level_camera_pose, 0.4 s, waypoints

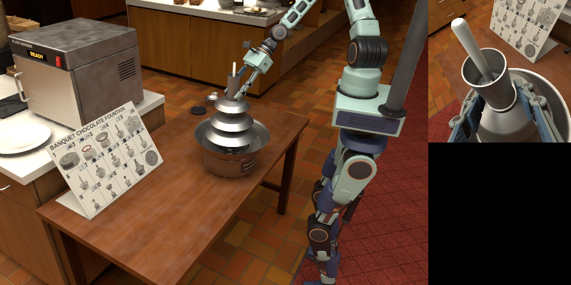R 86 578 1255, -59 71 -38, -54 0 84, 52. Base. Camera 923, 1 54 84, 100 -1 0
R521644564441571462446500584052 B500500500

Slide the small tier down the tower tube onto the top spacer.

R521646564441571462446500584038
